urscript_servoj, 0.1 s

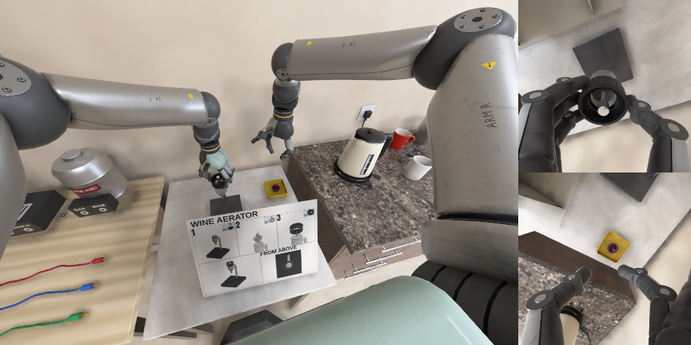R joints 124 31 -125 88 -73 28 113, 601 -235 328, 4 3 -100, 86 50 4, 33, tips 0 -26 144, 23 103 129, 0 25 146, -23 103 129. L joints 116 -3 -129 73 -58 35 48, 602 -4 250, 0 0 -100, 49 87 0, 51, tips 0 33 144, 23 -27 146, 0 -35 147, -23 -27 146. Torso joints 804. Base. Camera 135 -25 733, 68 -20 -71, -29 -96 0
servoj([2.1623, 0.5453, -2.1785, 1.5343, -1.2657, 0.4907, 1.9653]) # right
rq_move(188) # right
set_thumb([0.000, -0.026, 0.144]) # right
set_index([0.023, 0.103, 0.129]) # right
set_middle([0.000, 0.025, 0.146]) # right
set_ring([-0.023, 0.103, 0.129]) # right
servoj([2.0183, -0.0503, -2.2460, 1.2738, -1.0161, 0.6177, 0.8332]) # left
rq_move(153) # left
set_thumb([0.000, 0.033, 0.144]) # left
set_index([0.023, -0.027, 0.146]) # left
set_middle([0.000, -0.035, 0.147]) # left
set_ring([-0.023, -0.027, 0.146]) # left
set_torso([0.804])
set_base([0.000, 0.000, 0.0000])

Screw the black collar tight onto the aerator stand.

servoj([2.1624, 0.5475, -2.1780, 1.5376, -1.2652, 0.4889, 1.9667]) # right
rq_move(187) # right
servoj([2.0283, -0.0579, -2.2641, 1.2836, -0.9903, 0.6272, 0.3642]) # left
rq_move(182) # left
set_thumb([0.000, 0.005, 0.136]) # left
set_index([0.023, -0.017, 0.144]) # left
set_middle([0.000, -0.014, 0.142]) # left
set_ring([-0.023, -0.015, 0.143]) # left
set_base([0.000, 0.000, 0.0001])
